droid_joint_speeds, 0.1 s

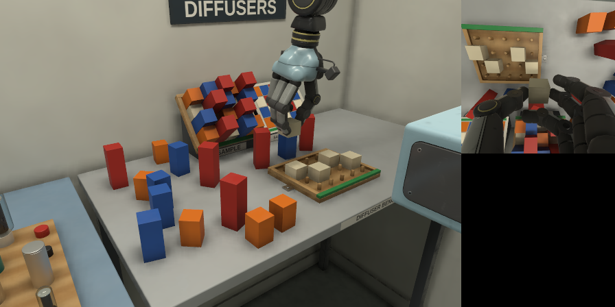R joints 25 31 22 126 -25 19 -72, 601 -43 1030, 12 4 -99, 1 100 5, 34, tips 0 -29 176, 30 37 178, 0 29 179, -30 -17 149. Torso joints 655. Base. Camera 22 512 1286, 77 -50 -40, -55 -83 -2

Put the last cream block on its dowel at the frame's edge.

[0.47, -0.11, 0.07, 0.29, -0.05, -0.15, -0.33, 0.87, 0.000, 0.000, 0.000, 0.000, 0.000, 0.000, 0.000, 0.000, 0.000, 0.000, 0.000, 0.000, 0.000, 0.000, 0.000, 0.00]
